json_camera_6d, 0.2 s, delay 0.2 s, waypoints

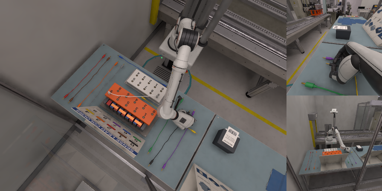R 323 138 1156, 31 -10 95, 76 62 -19, 0, tips 25 50 154, 27 78 157, 9 62 99, -14 57 89, -30 57 80. Base. Camera 1113, 5 -35 -94
{"arm": {"position": [0.323, 0.138, 1.156], "rotation": [0.572, -0.775, -0.268, 0.759, 0.624, -0.185], "gripper": 0.000, "thumb": [0.025, 0.050, 0.154], "index": [0.027, 0.078, 0.157], "middle": [0.009, 0.062, 0.099], "ring": [-0.014, 0.057, 0.089], "little": [-0.030, 0.057, 0.080]}, "base": [0.000, 0.000, 0.000]}

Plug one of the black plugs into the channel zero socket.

{"arm": {"position": [0.324, 0.132, 1.139], "rotation": [0.565, -0.779, -0.272, 0.765, 0.618, -0.181], "gripper": 0.000, "thumb": [0.025, 0.056, 0.152], "index": [0.027, 0.073, 0.153], "middle": [0.009, 0.062, 0.095], "ring": [-0.014, 0.058, 0.085], "little": [-0.029, 0.057, 0.077]}, "base": [0.000, 0.000, 0.000]}
